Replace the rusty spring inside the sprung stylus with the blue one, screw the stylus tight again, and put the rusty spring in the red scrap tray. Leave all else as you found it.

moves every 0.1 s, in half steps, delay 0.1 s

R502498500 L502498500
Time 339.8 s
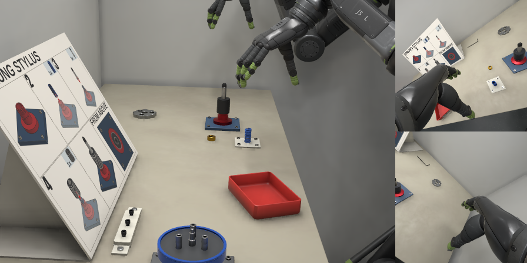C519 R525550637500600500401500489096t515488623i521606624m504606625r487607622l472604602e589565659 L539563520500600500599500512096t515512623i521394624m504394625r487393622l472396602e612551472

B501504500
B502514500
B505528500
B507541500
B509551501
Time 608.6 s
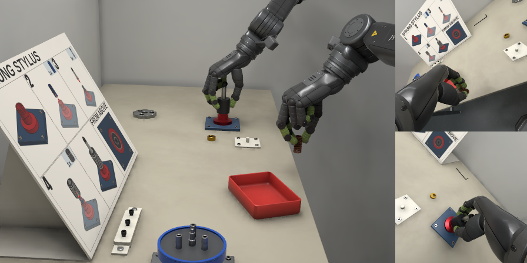C519 R518592572499600499402499479026t515526624i524566625m506566625r490543556l478542551e578517644 L551584489500600500599500511008t515465624i524444625m506441625r490457556l478458551e606532419

R504498500502522498500t505535486i497479493m499481491
R502498500502528500500t506536485i497478492m500480491
R502498500500532500500e485504479
R504498500500534498500t507536485l501500500
R504498500500534498500
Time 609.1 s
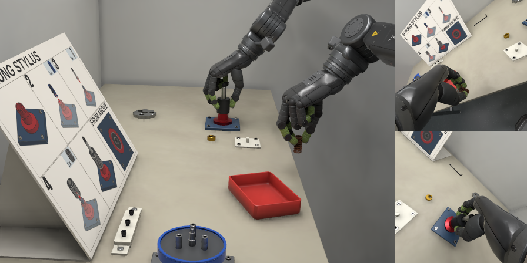C519 R518592572500600499400499496024t513526624i526564625m507566625r489543556l478542551e576518642 L551584489500600500599500511008t515465624i524444625m506441625r490457556l478458551e606532419

R504498500502532498500t509537484m498479490
R504498500502532500500
R504498500500534500500t511537484
R504498502500534500500
R504500502500532498500t513537484
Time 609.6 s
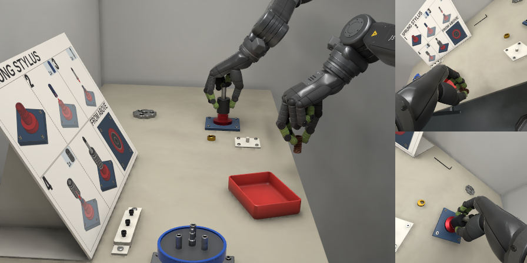C519 R518592572500600499402500522024t511526624i526564625m507567625r489543556l478542551e573520637 L551584489500600500599500511008t515465624i524444625m506441625r490457556l478458551e606532419

R504500502502522498500
hold
Rt514537484
hold
Rt515537483i494480492
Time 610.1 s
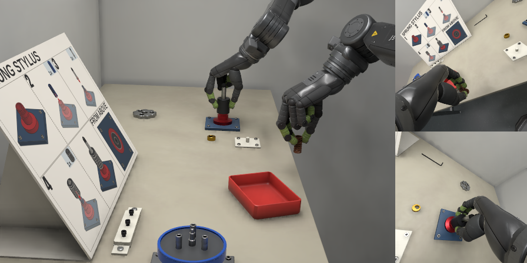C519 R518592572500600500406500535024t511526624i526564625m507567625r489543556l478542551e571521634 L551584489500600500599500511008t515465624i524444625m506441625r490457556l478458551e606532419

R504498502500506500500
R504498502500514500500
R504498502500522498500
R504498502500526498500e489498482
R504498502500528498500t515538483
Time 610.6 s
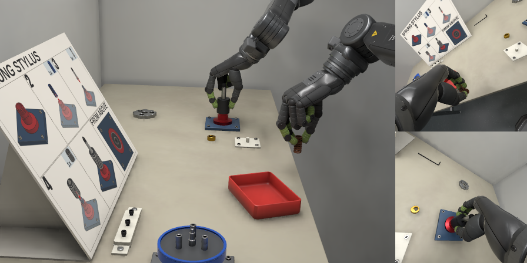C519 R518592572499600499408500539024t512526624i525565625m507567625r489543556l478542551e571522633 L551584489500600500599500511008t515465624i524444625m506441625r490457556l478458551e606532419

R504498502500530500500
R506498504502530498500t519538483m498477490
R506498504502528498500
R506498502500522498500
hold
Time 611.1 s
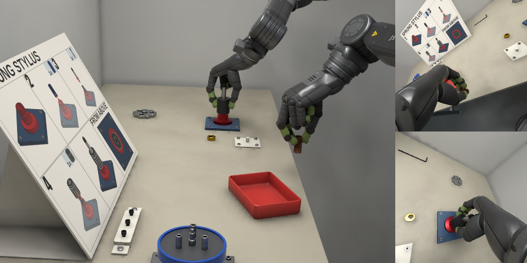C519 R518592572500600499418500557024t509527623i525565625m508567625r489543556l478542551e569522628 L551584489500600500599500511008t515465624i524444625m506441625r490457556l478458551e606532419

R504498500500508498500
Rt521538483i496478492m496477489
hold
Rt515530490i496483495m496481492
Rt505510498i498494498m499494498
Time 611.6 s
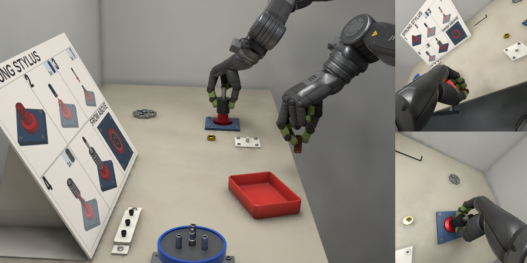C519 R518592573500600499422500562024t510526623i525565626m508566625r489543556l478542551e568523628 L551584489500600500599500511008t515465624i524444625m506441625r490457556l478458551e606532419

Rt499499500i499500500m501502501
Rt499499500i500501500m502503501
Rt500498500i500501500m502503500
Rt501498500i499502500m502503500
Rt502495500i499505499m501505499r500499501l500499501
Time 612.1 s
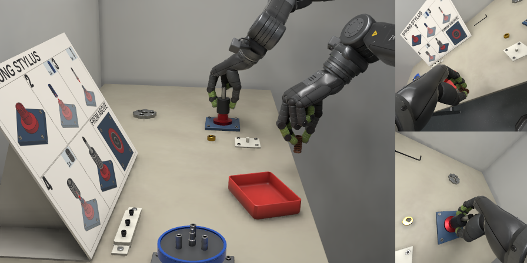C519 R518592572500600499422500563028t509524624i525567626m508568626r489543556l478542551e568523627 L551584489500600500599500511008t515465624i524444625m506441625r490457556l478458551e606532419

Rt504491500i499511499m499511499r500499502l500500503
Rt504490500i499513499m497512499r500498506l500499504
Rt504493501i499509500m497507500r500499504l501497504
Ri500503500m498501500r501497504l501498505
Rr501498503l500500503
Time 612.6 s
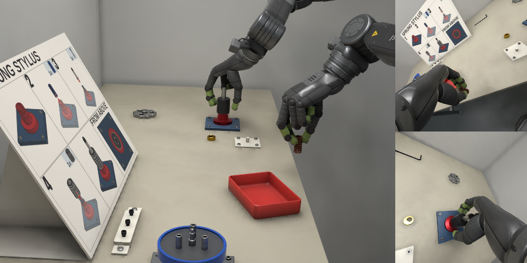C519 R518592572500600499422501563052t513514624i524581625m507582625r490541561l478540555e568523627 L551584489500600500599500511008t515465624i524444625m506441625r490457556l478458551e606532419

Ri500499500r500499503l500501503
Rr500500502l501500502
Rr500501503
Rr500501501
Rr500501501
hold
R502494500r500500501
R502486500
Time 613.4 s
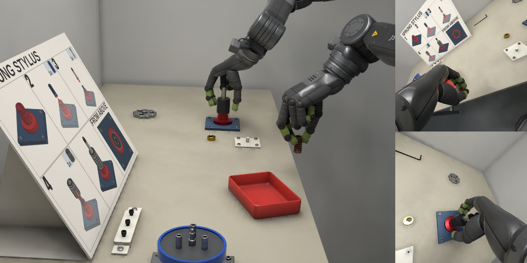C519 R518592572500600499422501563053t514513625i524580625m507581625r490540565l479539560e568523627 L551584489500600500599500511008t515465624i524444625m506441625r490457556l478458551e606532419

R502476502
R504466502
R502454502500498502500
R502444500
R502438502500498500500e500464510
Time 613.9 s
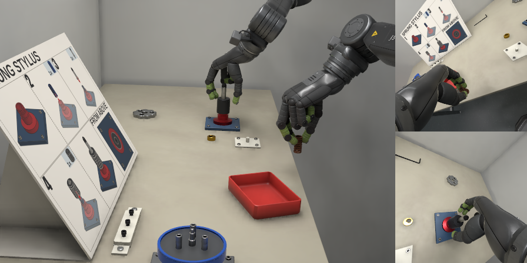C519 R518587572500600499422501563053t514513625i524580625m507580625r490540566l479539560e568521628 L551584489500600500599500511008t515465624i524444625m506441625r490457556l478458551e606532419

R504436502
R502434502500498500500
R502434498500498500500
R498434500500494500500
R496434502500492500500
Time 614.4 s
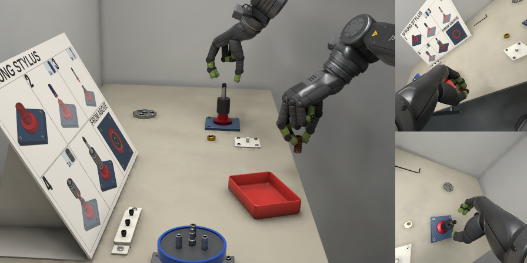C519 R518572573500600499421500562053t514513625i524580625m507580625r490540566l479539560e568513630 L551584489500600500599500511008t515465624i524444625m506441625r490457556l478458551e606532419

R486438510500486500500
R473444517500478500500
R465456523500472500500
R465464523500474500500
R471474519500478500500
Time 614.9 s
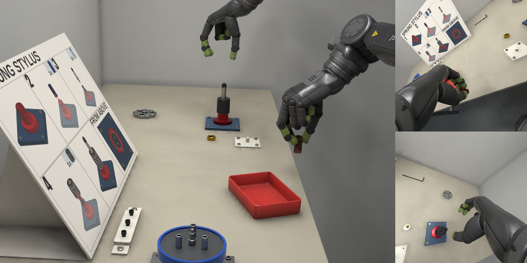C519 R514558575500600499414500550053t514513625i524580625m507580625r490540566l479539560e570507634 L551584489500600500599500511008t515465624i524444625m506441625r490457556l478458551e606532419

R480480513500484500500e510486514
R490488508500490500500
hold
hold
R502498500500500502500
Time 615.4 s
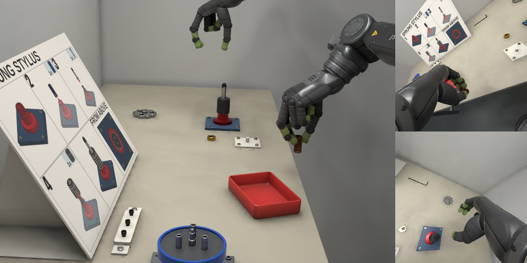C519 R509555578501600499408501540053t514513625i524580625m507580625r490540566l479539560e572505637 L551584489500600500599500511008t515465624i524444625m506441625r490457556l478458551e607532419

hold
hold
L498496494
L492496488
L485496477
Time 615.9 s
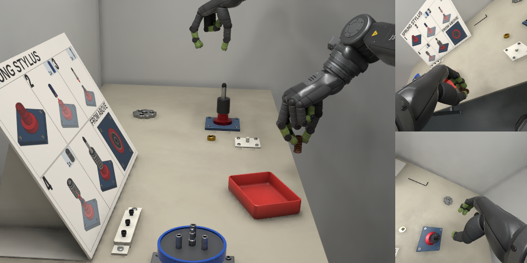C519 R509555578500600499408500540053t514513625i524580625m507580625r490540566l479539560e572505637 L551584489500600500599500511008t515465624i524444625m506441625r490457556l478458551e607532419

L481498469
L473498459
L470496453
L464494449
L464494449
